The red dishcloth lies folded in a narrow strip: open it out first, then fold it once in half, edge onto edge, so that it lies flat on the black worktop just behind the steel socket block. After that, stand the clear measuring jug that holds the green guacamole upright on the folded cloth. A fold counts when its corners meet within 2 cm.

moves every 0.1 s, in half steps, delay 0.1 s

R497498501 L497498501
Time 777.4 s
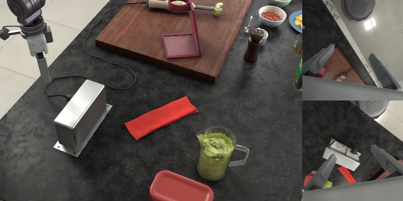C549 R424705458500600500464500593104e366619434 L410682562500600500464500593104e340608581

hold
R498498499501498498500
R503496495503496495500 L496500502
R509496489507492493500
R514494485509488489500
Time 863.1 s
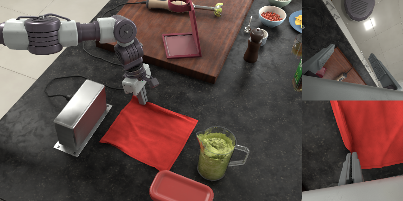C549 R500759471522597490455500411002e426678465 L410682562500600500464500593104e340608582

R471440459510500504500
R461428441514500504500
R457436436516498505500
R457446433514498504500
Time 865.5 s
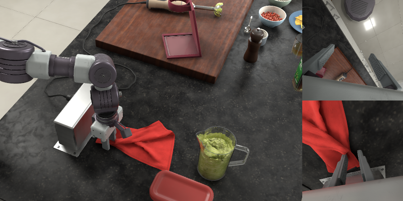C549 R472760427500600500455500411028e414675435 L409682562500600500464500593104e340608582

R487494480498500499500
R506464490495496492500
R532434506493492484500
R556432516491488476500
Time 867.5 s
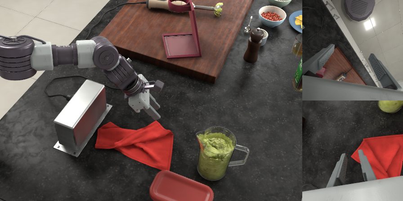C549 R512747450553585501502500400032e415674437 L409682562500600500464500593104e340608582

R490512496498470503500
R490512496499466502500
R490512496499466502500
R489512498501466503500
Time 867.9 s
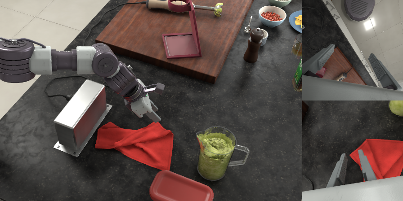C549 R511750449550586511523499403032e414675435 L410682562500600500464500593104e340608582

R489512498500466504500
R489512498498466503500
R489522498498470503500e519528526
R491536499499478502500e518540525
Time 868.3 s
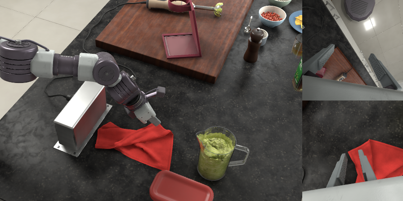C549 R510753449544587522545499411032e415677437 L410682562500600500464500593104e340608582

R493540500500488500500
R494528501
R497512501500500500490
R499504497
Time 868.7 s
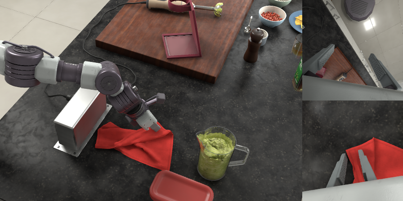C549 R510759448542587525552500415032e417682439 L410682562500600500464500593104e340608582

R501504494500500500482
R504502493
R504502493500500500491
R502502492500500500493
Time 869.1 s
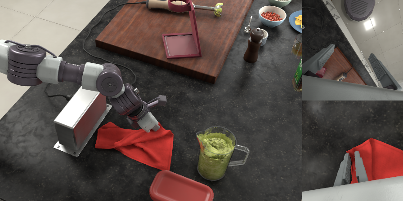C549 R511760447542587525552500415012e418684441 L410682562500600500464500593104e340608582

R501500494500500500495
R500500496
hold
hold
